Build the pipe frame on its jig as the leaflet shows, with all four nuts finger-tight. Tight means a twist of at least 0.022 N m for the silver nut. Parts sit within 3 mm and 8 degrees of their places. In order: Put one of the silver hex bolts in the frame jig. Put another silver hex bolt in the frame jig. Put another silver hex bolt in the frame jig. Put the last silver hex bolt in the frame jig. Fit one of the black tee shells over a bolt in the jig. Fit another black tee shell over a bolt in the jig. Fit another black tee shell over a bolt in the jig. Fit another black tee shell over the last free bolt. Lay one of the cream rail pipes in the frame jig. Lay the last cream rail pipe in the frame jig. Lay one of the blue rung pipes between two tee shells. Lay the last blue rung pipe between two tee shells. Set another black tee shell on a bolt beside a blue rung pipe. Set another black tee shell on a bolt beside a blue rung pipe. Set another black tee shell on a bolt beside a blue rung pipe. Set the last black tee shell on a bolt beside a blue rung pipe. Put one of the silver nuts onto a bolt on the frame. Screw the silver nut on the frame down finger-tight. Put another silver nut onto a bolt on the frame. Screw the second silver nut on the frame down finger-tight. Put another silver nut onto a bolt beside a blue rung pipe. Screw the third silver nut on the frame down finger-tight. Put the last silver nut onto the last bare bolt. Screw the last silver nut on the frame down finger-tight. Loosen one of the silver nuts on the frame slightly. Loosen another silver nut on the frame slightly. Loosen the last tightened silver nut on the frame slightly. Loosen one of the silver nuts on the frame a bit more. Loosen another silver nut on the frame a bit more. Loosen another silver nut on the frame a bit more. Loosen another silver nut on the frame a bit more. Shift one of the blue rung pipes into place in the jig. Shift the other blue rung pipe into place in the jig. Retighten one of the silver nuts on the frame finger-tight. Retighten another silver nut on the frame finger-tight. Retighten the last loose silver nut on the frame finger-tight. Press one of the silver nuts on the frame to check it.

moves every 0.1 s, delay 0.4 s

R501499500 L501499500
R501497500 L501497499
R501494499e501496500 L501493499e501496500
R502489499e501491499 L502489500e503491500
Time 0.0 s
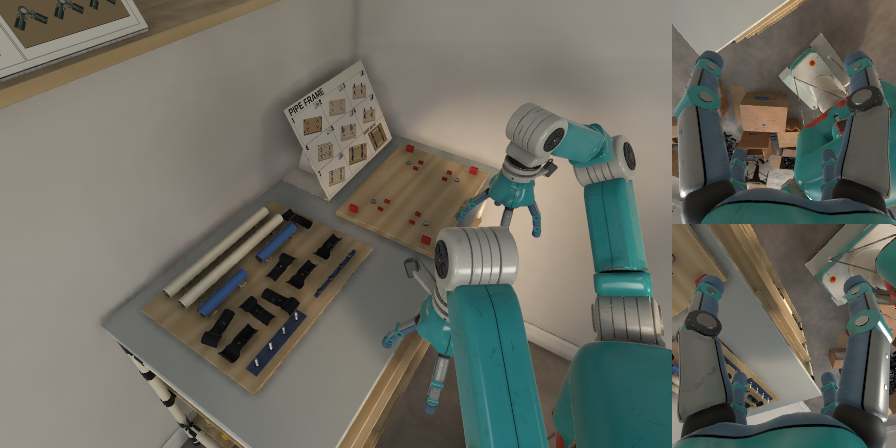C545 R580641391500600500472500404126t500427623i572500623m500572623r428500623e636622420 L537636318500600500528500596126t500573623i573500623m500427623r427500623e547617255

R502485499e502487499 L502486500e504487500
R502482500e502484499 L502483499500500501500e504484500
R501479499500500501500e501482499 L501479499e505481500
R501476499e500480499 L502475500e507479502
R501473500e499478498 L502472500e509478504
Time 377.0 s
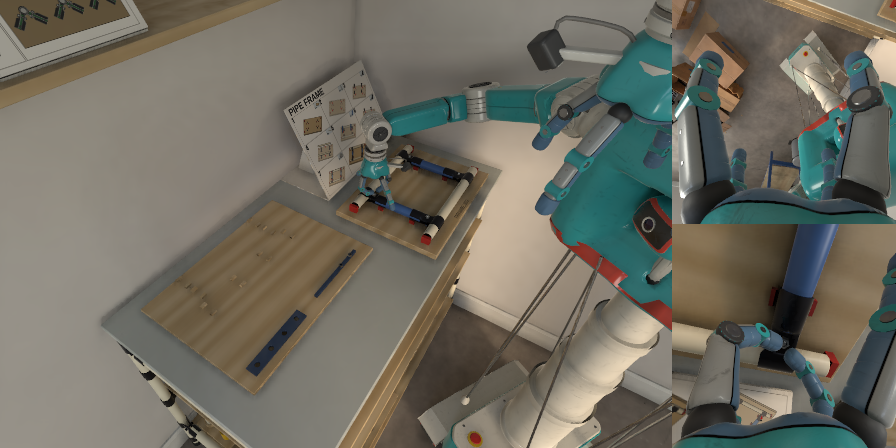C545 R526692476506600497424502435007t500490612i596500608m500510611r404500608e593627495 L562559322500600500453500588126t500573623i573500623m500427623r427500623e620539294

R501500500497446502500
R500504500498466501500
R500506500499492500500
R501504500501523499500
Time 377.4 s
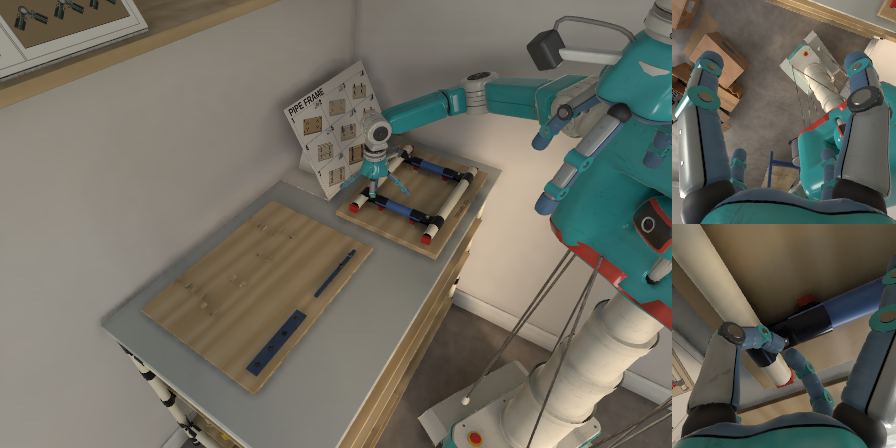C545 R526693476505600496502496400006t500491611i596500608m500510611r404500608e591622496 L562559322500600500453500588126t500573623i573500623m500427623r427500623e620539294

R501502500503547498500
R501501500503557498500
R501501500503559498500t500498502m500500501e505515496
R501501501504560497500m500501501
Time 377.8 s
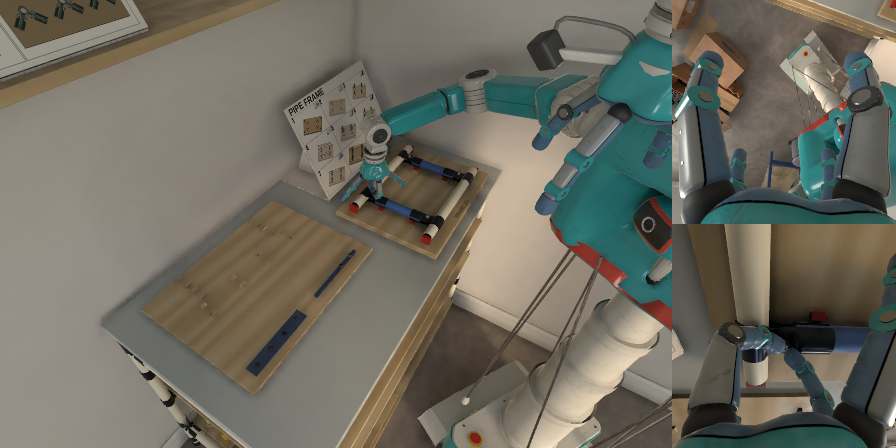C545 R526694476506600496525495403004t500492610i596500608m500510611r404500608e591622496 L562559322500600500453500588126t500573623i573500623m500427623r427500623e620539294

R501501501503560497500t500497502
R501501500503559498500
R501500500503555498500m500502502
R501496500502535498500t500497503
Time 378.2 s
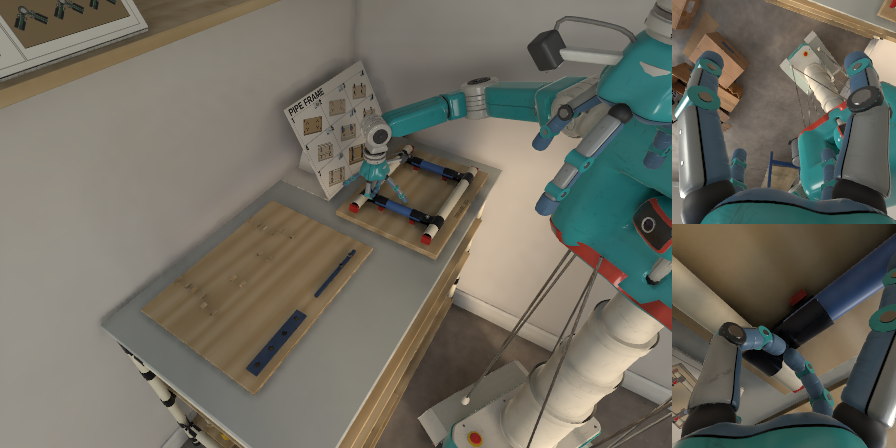C545 R526694476506600496436501423003t500492610i596500608m500508610r404500608e592627494 L562559322500600500453500588126t500573623i573500623m500427623r427500623e620539295

R501493500501509499500m500501501
R500493500499478501500t500499501
R501495501497454502500t500501499
R501497501497444502500
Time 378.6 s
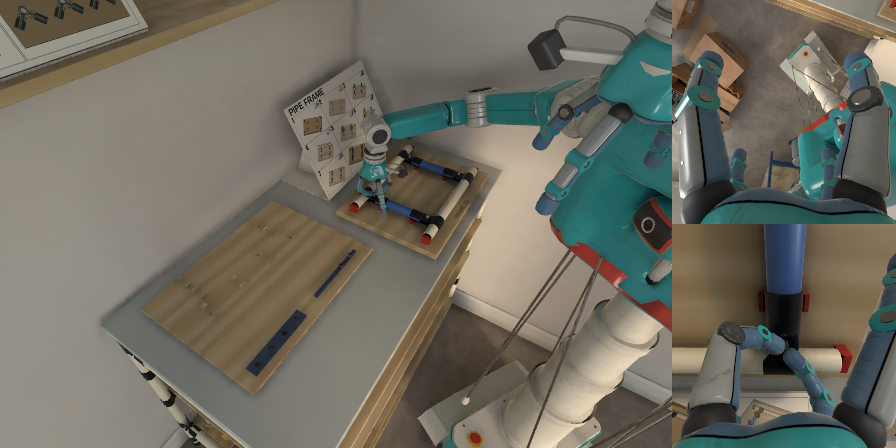C545 R526694476506600496401505486006t500490611i596500608m500510611r404500608e593632493 L562559322500600500453500588126t500573623i573500623m500427623r427500623e620539295

R500498500496442502500
R500498500496442502500
R501498500497442502500
R501499500497442503500
